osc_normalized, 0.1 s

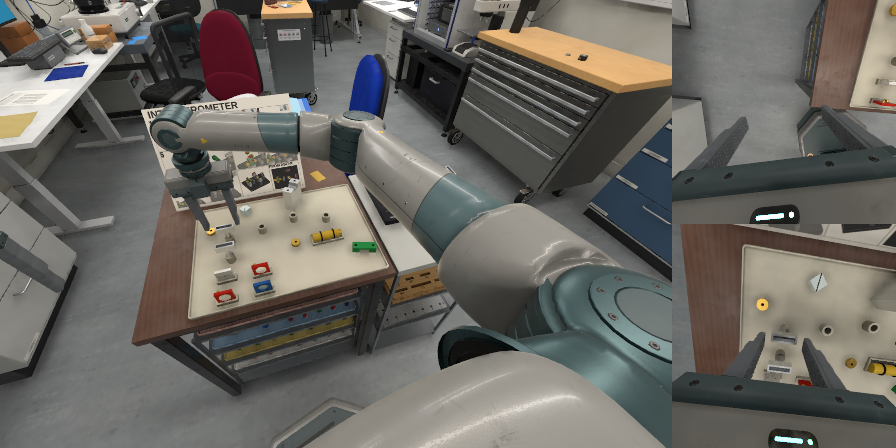R 676 -15 834, 0 0 -100, -24 -97 0, 65. L 561 331 937, 0 0 -100, -1 -100 0, 128. Camera 124 -38 1338, 58 -34 -74, -50 -86 0

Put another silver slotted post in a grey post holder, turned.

[0.001, -0.008, -0.003, 0.000, 0.000, 0.000, -0.01, 0.000, -0.001, 0.000, 0.000, 0.000, 0.000, -1.00]
